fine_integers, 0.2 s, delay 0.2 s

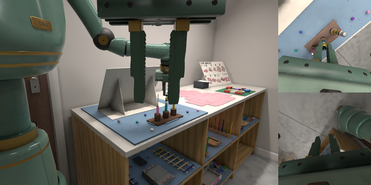R 417 -168 1102, 0 0 -100, -100 -8 0, 26. L 421 480 950, 2 21 -98, 100 -8 0, 13. Base. Camera 430 -345 1142, -18 96 -23, 98 18 0
41667,-16844,110237,23020,-21327,-9,2561,42117,47950,94991,-21942,-20288,-2367,1342,0,0,0

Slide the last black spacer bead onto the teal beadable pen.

41652,-16853,110242,23020,-21328,-8,2561,42030,47980,94289,-21940,-20291,-2375,1060,-5,16,-4
